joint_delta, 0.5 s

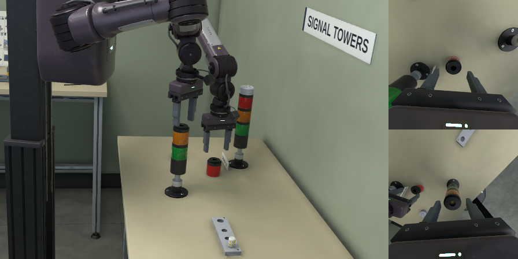R joints 110 17 -110 117 -69 11 45, 364 -22 1014, 0 0 -100, -59 -81 0, 62. L joints 95 27 -127 92 -54 3 -90, 481 151 862, 0 -1 -100, -90 -44 0, 68. Torso joints 799. Base. Camera 382 -1548 1538, 1 94 -34, 100 2 8

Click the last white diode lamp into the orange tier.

R518647414490518489324474 L499500500499501500499500
